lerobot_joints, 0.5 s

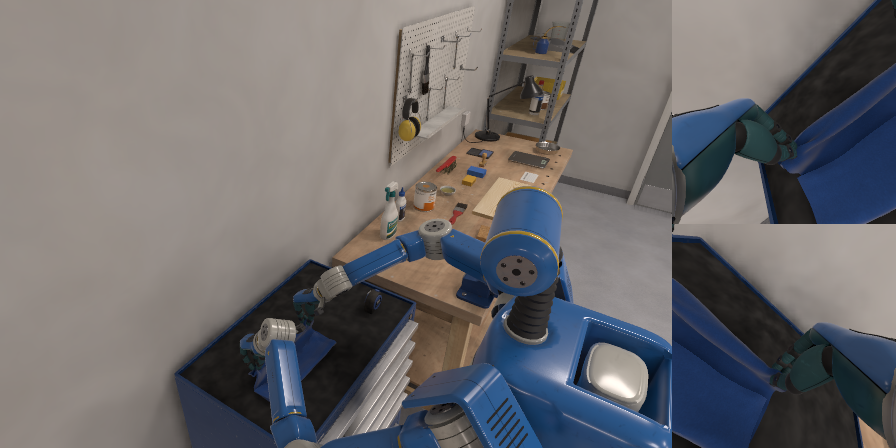R joints 69 47 -78 90 -136 62 -106, 665 -115 1035, 0 0 -100, 100 -4 0, 2, tips 15 34 125, 21 51 126, 5 51 126. L joints 45 28 -37 86 25 -76 42, 674 102 1035, 0 0 -100, -100 4 0, 0, tips 15 -39 125, 21 -46 124, 3 -51 126. Torso joints 770. Base. Camera 18 738 2059, 45 -72 -53, -84 -54 2
{"right_j1.pos": 69.4, "right_j2.pos": 46.5, "right_j3.pos": -78.1, "right_j4.pos": 90.5, "right_j5.pos": -135.7, "right_j6.pos": 61.6, "right_j7.pos": -106.0, "right_grip.pos": 2, "right_thumb_x.pos": 14.5, "right_thumb_y.pos": 33.8, "right_thumb_z.pos": 124.9, "right_index_x.pos": 21.1, "right_index_y.pos": 51.0, "right_index_z.pos": 125.8, "right_middle_x.pos": 4.7, "right_middle_y.pos": 51.3, "right_middle_z.pos": 125.9, "left_j1.pos": 45.0, "left_j2.pos": 28.4, "left_j3.pos": -37.0, "left_j4.pos": 86.5, "left_j5.pos": 25.2, "left_j6.pos": -76.3, "left_j7.pos": 42.4, "left_grip.pos": 0, "left_thumb_x.pos": 14.7, "left_thumb_y.pos": -39.0, "left_thumb_z.pos": 125.3, "left_index_x.pos": 21.2, "left_index_y.pos": -46.3, "left_index_z.pos": 124.3, "left_middle_x.pos": 3.3, "left_middle_y.pos": -51.0, "left_middle_z.pos": 126.0, "t1.pos": 769.8, "forward.pos": 0.0, "left.pos": 0.0, "turn_left.pos": 0.0}

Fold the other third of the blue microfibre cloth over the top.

{"right_j1.pos": 64.1, "right_j2.pos": 49.2, "right_j3.pos": -79.0, "right_j4.pos": 101.5, "right_j5.pos": -143.2, "right_j6.pos": 65.4, "right_j7.pos": -98.1, "right_grip.pos": 0, "right_thumb_x.pos": 16.4, "right_thumb_y.pos": 48.0, "right_thumb_z.pos": 120.7, "right_index_x.pos": 20.3, "right_index_y.pos": 43.2, "right_index_z.pos": 122.5, "right_middle_x.pos": 4.8, "right_middle_y.pos": 47.2, "right_middle_z.pos": 123.9, "left_j1.pos": 36.9, "left_j2.pos": 31.4, "left_j3.pos": -39.4, "left_j4.pos": 97.9, "left_j5.pos": 21.6, "left_j6.pos": -78.0, "left_j7.pos": 47.5, "left_grip.pos": 0, "left_thumb_x.pos": 16.1, "left_thumb_y.pos": -54.4, "left_thumb_z.pos": 120.2, "left_index_x.pos": 20.4, "left_index_y.pos": -41.6, "left_index_z.pos": 122.3, "left_middle_x.pos": 4.1, "left_middle_y.pos": -45.0, "left_middle_z.pos": 122.9, "t1.pos": 770.2, "forward.pos": 0.1, "left.pos": 0.0, "turn_left.pos": 0.0}
